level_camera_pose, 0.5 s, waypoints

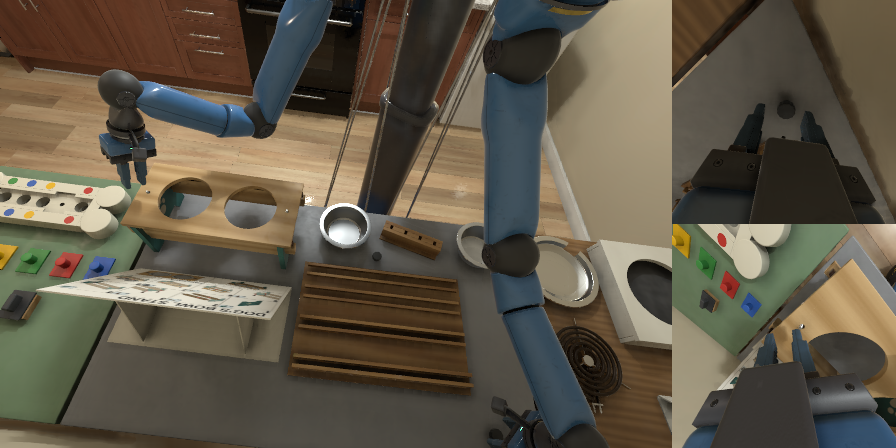R -448 626 478, -24 93 -28, 65 37 67, 24. L 434 790 -52, 0 100 0, -77 0 -64, 52. Base. Camera 833, 7 86 51, 100 -8 0
R388657369476593472565537567024 L608698237500600500423500436052 B500500500

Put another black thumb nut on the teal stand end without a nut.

R388656369 L608704236500600500423500436052
